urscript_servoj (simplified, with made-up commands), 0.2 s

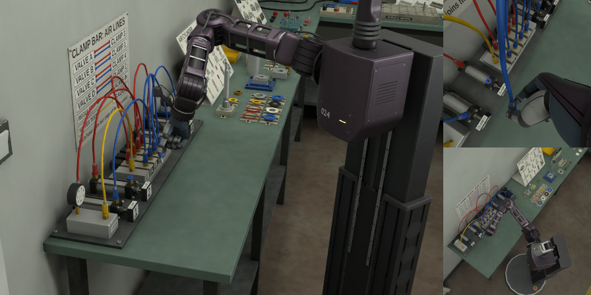R joints 110 67 -129 120 -111 73 22, 450 -309 179, 64 16 -75, -55 -60 -59, 2, tips 14 29 104, 13 50 105, 6 38 52, -8 36 48, -17 32 45. Torso joints 772. Base. Camera 1131 990 924, -50 -74 -45, -84 55 3
servoj([1.9267, 1.1642, -2.2583, 2.0939, -1.9375, 1.2797, 0.3879])
rq_move(248)
set_thumb([0.014, 0.029, 0.104])
set_index([0.013, 0.050, 0.105])
set_middle([0.006, 0.038, 0.052])
set_ring([-0.008, 0.036, 0.048])
set_little([-0.017, 0.032, 0.045])
set_torso([0.772])
set_base([0.000, 0.000, 0.0000])

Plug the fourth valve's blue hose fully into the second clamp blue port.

servoj([1.8976, 1.2798, -2.3073, 2.1093, -2.1986, 1.2519, 0.2071])
rq_move(255)
set_thumb([0.014, 0.047, 0.097])
set_index([0.017, 0.031, 0.097])
set_ring([-0.009, 0.035, 0.047])
set_little([-0.016, 0.032, 0.046])
set_base([0.000, 0.000, 0.0003])
